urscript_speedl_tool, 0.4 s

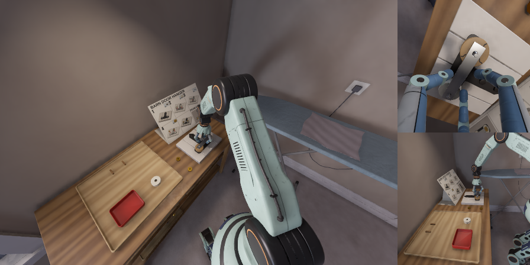R 33 712 558, 0 100 0, -76 0 65, 46, tips 0 -31 147, 26 16 147, -27 15 146. Base. Camera 790, 0 75 66, 100 0 0

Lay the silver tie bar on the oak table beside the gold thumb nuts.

speedl(in_tool([0.000, 0.000, 0.023, 0.00, 0.00, 0.00]), a=5)
rq_move(172)
set_thumb([0.000, 0.000, 0.000])
set_index([0.000, 0.000, 0.000])
set_middle([0.000, 0.000, 0.000])
set_base([0.000, 0.000, 0.000])
